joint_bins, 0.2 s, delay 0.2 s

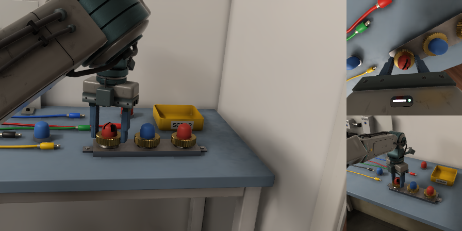R joints 27 61 57 67 -49 76 -158, 701 0 40, -1 0 -100, 7 -100 0, 57. Torso joints 470. Camera -48 -341 375, 91 24 -33, 28 -95 9

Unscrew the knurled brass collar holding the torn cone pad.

128 128 128 128 128 128 127 171 128
